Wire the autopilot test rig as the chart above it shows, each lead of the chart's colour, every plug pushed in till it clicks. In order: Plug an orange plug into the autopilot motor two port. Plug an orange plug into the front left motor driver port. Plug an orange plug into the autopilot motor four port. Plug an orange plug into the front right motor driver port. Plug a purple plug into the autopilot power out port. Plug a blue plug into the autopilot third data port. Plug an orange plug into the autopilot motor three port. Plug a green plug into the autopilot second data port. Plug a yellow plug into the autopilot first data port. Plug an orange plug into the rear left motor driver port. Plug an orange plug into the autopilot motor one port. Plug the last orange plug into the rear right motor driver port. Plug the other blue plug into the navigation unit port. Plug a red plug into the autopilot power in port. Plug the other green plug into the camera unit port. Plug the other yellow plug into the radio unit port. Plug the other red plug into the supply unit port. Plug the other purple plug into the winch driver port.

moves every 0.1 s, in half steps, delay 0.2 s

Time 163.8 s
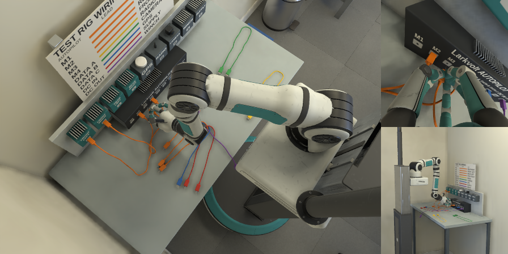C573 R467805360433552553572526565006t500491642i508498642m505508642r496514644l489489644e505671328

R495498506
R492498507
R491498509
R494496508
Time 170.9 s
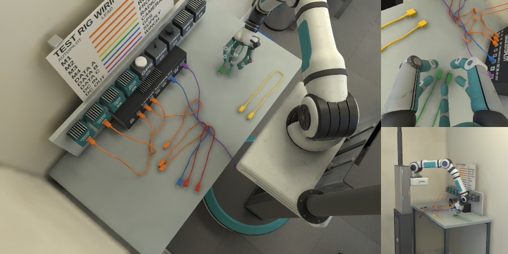C573 R553802413463565434428524565052t500466647i532490647m520527647r480528646l468489647e582674402

R486530484502498501500
R490528488500498500500
R495522493
R499514497t500502500i498500500m499499500r501499500l503501500
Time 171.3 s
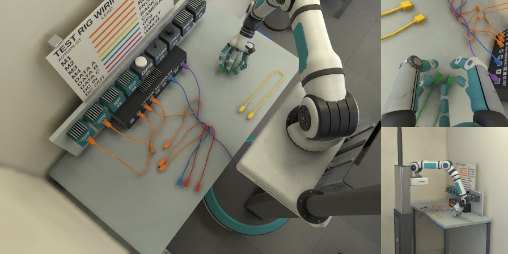C573 R550808410464565434427524564052t500466647i532490647m520527647r480528646l468489647e579679402

R501508498t500506500i495501500m497496500r503496500l506502500
R501506498t500509500i492503500m495493500r504493500l509503500
R501506498t500511500i490504500m493491500r505491501l510504500
R501504498t500506500i490503500m493491500r505491501l506502500
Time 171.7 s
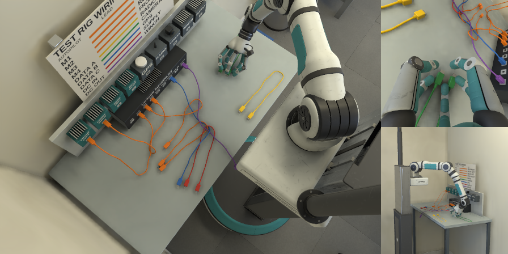C573 R549811410464565434427524564043t500471647i528491647m518524647r483525646l473491647e579681402

R500504496t500506500i494502500m497495500r502496500l506502499
R500502496t500501499i498500499m499499499l503502499
Rt500505497i494502496m497495496r503493495l508505495
R501502498t500509495i487504492m492489492r507487492l515507492
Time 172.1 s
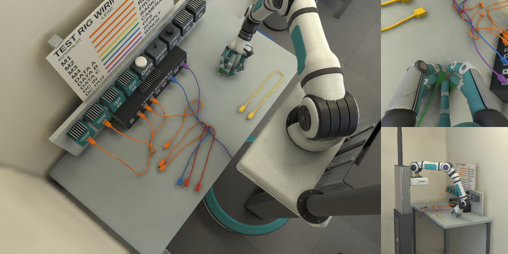C573 R549812410464565434427524564027t500479647i520494647m512517647r488519647l479491647e579682402

Rt500514492i481506488m488484488r511481487l521509487
Rt500516490i479507485m487482485r513477483l524512483
R501496498t500511493i485505490m491487490r509479486
R501494498t500504498i495502497m495493496r504486493l512511492
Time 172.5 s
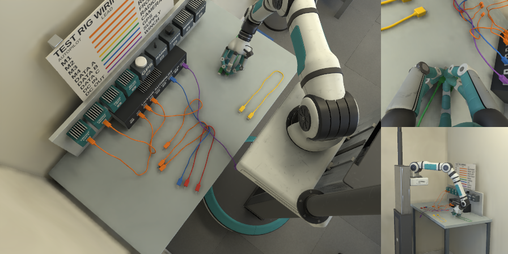C573 R549813410464565434427524564009t500488641i508497639m506508640r496515643l488490643e579683402

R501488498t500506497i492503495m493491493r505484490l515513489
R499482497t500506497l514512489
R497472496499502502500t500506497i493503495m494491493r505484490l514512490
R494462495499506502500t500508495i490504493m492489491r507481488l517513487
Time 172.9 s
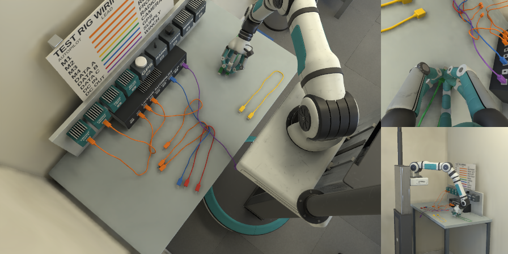C573 R549811410464565434427524564009t500488641i507497639m506508641r496515643l488489643e579681402

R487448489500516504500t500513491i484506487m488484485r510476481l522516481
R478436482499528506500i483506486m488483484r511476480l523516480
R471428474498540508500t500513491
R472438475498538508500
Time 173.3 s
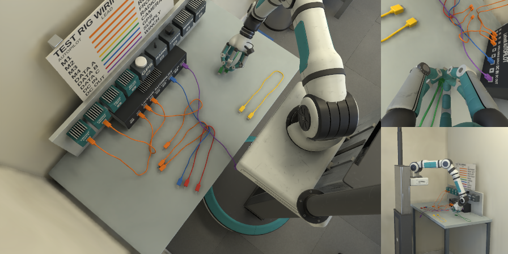C573 R546800409454564439435522572007t500489641i506497638m505507639r497515643l489490643e581669401

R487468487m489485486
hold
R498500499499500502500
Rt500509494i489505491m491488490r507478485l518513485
